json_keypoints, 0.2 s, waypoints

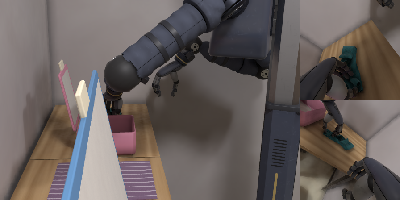R 349 -179 84, 0 -1 -100, 94 35 -1, 38, tips 15 20 124, 21 73 125, 4 73 125, -12 74 121, -28 76 109. L 471 50 23, 0 0 -100, -68 73 0, 31, tips 15 -24 125, 21 -70 125, 4 -70 125, -12 -70 122, -28 -72 109. Base. Camera -138 1306 510, 34 -90 -28, -94 -35 1
{"right": {"points": [348.9, -178.0, 203.7, 321.5, -189.2, 83.9, 375.7, -168.7, 83.6], "thumb": [14.9, 20.3, 124.4], "index": [20.8, 73.4, 125.1], "middle": [3.9, 73.0, 125.3], "ring": [-12.3, 73.7, 121.5], "little": [-27.8, 75.8, 108.9]}, "left": {"points": [471.6, 49.9, 143.2, 454.3, 68.5, 23.2, 488.6, 31.3, 23.2], "thumb": [14.7, -24.0, 124.6], "index": [21.1, -69.6, 125.4], "middle": [3.9, -69.6, 125.4], "ring": [-12.4, -70.2, 121.7], "little": [-28.0, -72.3, 109.5]}, "base": [0.0, 0.0, 0.000]}

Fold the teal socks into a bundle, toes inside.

{"right": {"points": [348.1, -178.6, 203.8, 320.6, -189.8, 84.0, 375.0, -169.3, 83.7], "index": [20.9, 72.8, 125.1], "middle": [3.8, 73.6, 125.2], "ring": [-12.3, 73.7, 121.4], "little": [-27.7, 75.9, 108.9]}, "left": {"points": [471.6, 49.8, 139.2, 454.3, 68.8, 19.2, 488.6, 31.0, 19.2], "thumb": [14.6, -24.1, 124.6], "middle": [3.9, -69.8, 125.4], "little": [-28.0, -72.1, 109.5]}, "base": [0.0, 0.0, -0.001]}
